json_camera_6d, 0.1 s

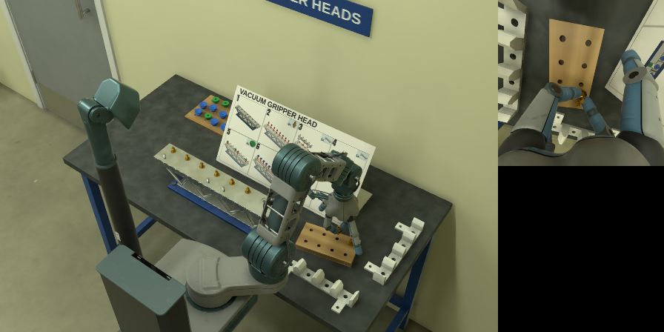R 288 199 1895, 3 70 72, 87 -37 32, 6, tips 0 -12 157, 98 0 156, 0 13 157, -105 0 153. Base. Camera 1579, -3 -70 -71
{"arm": {"position": [0.288, 0.199, 1.895], "rotation": [-0.483, -0.616, 0.622, 0.875, -0.365, 0.318], "gripper": 0.006, "thumb": [0.000, -0.012, 0.157], "index": [0.098, 0.000, 0.156], "middle": [0.000, 0.013, 0.157], "ring": [-0.105, 0.000, 0.153]}, "base": [0.000, 0.000, 0.000]}

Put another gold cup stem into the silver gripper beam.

{"arm": {"position": [0.287, 0.167, 1.864], "rotation": [-0.484, -0.616, 0.622, 0.875, -0.365, 0.319], "gripper": 0.000, "thumb": [0.000, -0.001, 0.152], "index": [0.097, 0.000, 0.156], "middle": [0.000, -0.004, 0.146], "ring": [-0.108, 0.000, 0.151]}, "base": [0.000, 0.000, 0.000]}
